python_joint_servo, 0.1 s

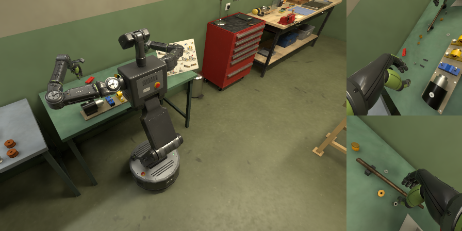R joints 71 56 -74 88 62 -58 31, 591 -312 977, 0 0 -100, 100 10 0, 38, tips 15 20 124, 21 73 125, 4 74 125, -13 75 121, -28 77 110. L joints 136 85 -113 120 101 -70 7, 399 318 1155, 0 0 -100, -87 50 0, 26, tips 15 -26 124, 24 -67 125, 6 -67 125, -10 -40 66, -21 -39 59. Torso joints 473. Base. Camera -987 539 1980, 55 -44 -71, -62 -79 0
right.servo_j([1.246, 0.976, -1.285, 1.544, 1.082, -1.006, 0.534])
right.gripper.move(0.038)
right.move_thumb(0.015, 0.020, 0.124)
right.move_index(0.021, 0.073, 0.125)
right.move_middle(0.004, 0.074, 0.125)
right.move_ring(-0.013, 0.075, 0.121)
right.move_little(-0.028, 0.077, 0.110)
left.servo_j([2.366, 1.480, -1.972, 2.094, 1.756, -1.227, 0.122])
left.gripper.move(0.026)
left.move_thumb(0.015, -0.026, 0.124)
left.move_index(0.024, -0.067, 0.125)
left.move_middle(0.006, -0.067, 0.125)
left.move_ring(-0.010, -0.040, 0.066)
left.move_little(-0.021, -0.039, 0.059)
torso.move(0.473)
base.move(0.000, 0.000, 0.000)

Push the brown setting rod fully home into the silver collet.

right.servo_j([1.205, 0.873, -1.295, 1.390, 1.008, -0.947, 0.574])
right.gripper.move(0.039)
right.move_index(0.021, 0.074, 0.125)
left.move_thumb(0.014, -0.026, 0.124)
left.move_index(0.024, -0.067, 0.126)
left.move_middle(0.007, -0.067, 0.125)
